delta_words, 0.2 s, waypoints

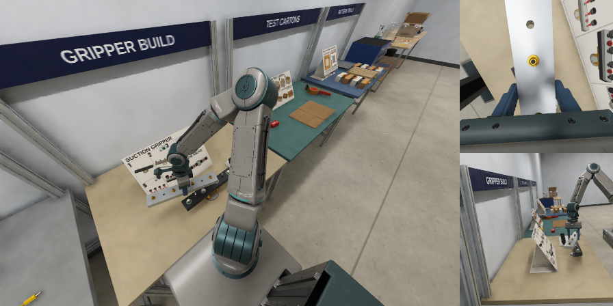R -219 644 377, -11 99 -5, -41 0 91, 56. Base. Camera 826, 0 73 68, 100 0 0

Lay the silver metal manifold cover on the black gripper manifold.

R right 40 away 22 ccw 7 close 10
